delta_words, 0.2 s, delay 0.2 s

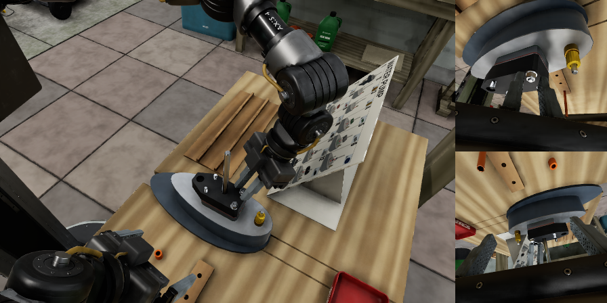R -85 476 158, 35 81 47, -80 0 60, 110. L 62 525 324, -44 88 -18, 37 0 -93, 22. Base. Camera 1468, 4 77 63, 100 -5 0

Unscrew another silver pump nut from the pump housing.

R right 0 L right 0 cw 19 B500500500
